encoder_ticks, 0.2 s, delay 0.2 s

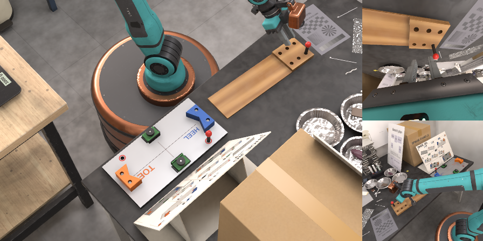R joints -18 -22 129 -16 38 25, 536 113 112, 60 2 -80, -4 100 -1, 29. Camera 861 -1051 1528, -29 42 -86, 85 52 -4
1846,1798,3516,1868,2480,2328,29

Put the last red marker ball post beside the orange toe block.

1812,1848,3520,1864,2424,2337,29
